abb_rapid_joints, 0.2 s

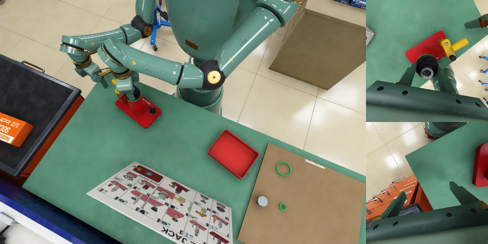R joints 27 -5 17 88 113 142 107, 461 -304 50, 0 0 -100, 0 100 0, 110. L joints 62 -7 -63 72 100 -134 -112, 447 -68 166, 0 0 -100, -73 -69 0, 51. Torso joints 459. Base. Camera 660 321 853, -30 -21 -93, -58 81 1
T_ROB_R: MoveAbsJ [27.2,-5.0,17.2,87.8,112.6,141.8,106.7], vmax, fine, tool0;
T_ROB_R: g_MoveTo 110.0;
T_ROB_L: MoveAbsJ [62.3,-6.8,-62.8,71.6,99.7,-133.8,-111.8], vmax, fine, tool0;
T_ROB_L: g_MoveTo 50.8;
Set_torso [458.7];
Set_base [0.0,0.0,0.0];

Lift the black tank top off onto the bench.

T_ROB_R: MoveAbsJ [27.1,-5.0,17.2,87.9,112.5,141.8,106.7], vmax, fine, tool0;
T_ROB_L: MoveAbsJ [63.5,-6.1,-64.5,71.9,100.9,-132.2,-93.9], vmax, fine, tool0;
T_ROB_L: g_MoveTo 41.9;
